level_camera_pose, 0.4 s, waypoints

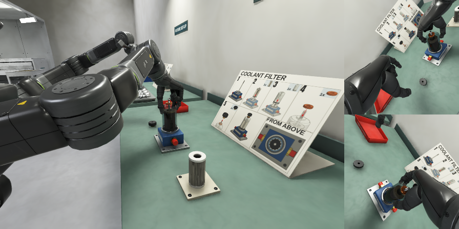R -17 185 630, 0 100 0, 69 0 73, 54, tips 15 11 125, 24 80 126, 6 80 126, -10 40 66, -21 39 60. L -113 112 821, 0 100 0, -99 0 14, 48, tips 15 -3 124, 15 -90 125, 7 -43 74, -10 -40 66, -21 -39 59. Camera 1183, -1 32 95, 100 3 0
R496546408500600500569500573054t500500500i500500500m500500500r500500500l500500500 L472528455500600500401500514048t500500500i500500500m500500500r500500500l500500500

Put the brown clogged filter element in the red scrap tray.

R496546408500600500569500573035t502532493i499483497m500484496r500500494l501500496 L472528455500600500401500514049
